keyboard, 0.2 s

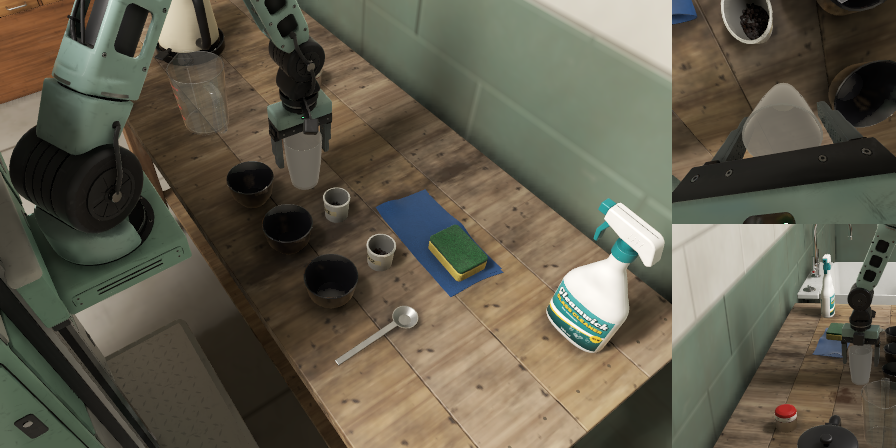R -64 742 808, 0 100 0, -87 0 -49, 89. Camera 818, 0 77 64, 100 0 0

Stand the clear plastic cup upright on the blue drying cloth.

> w1 x3
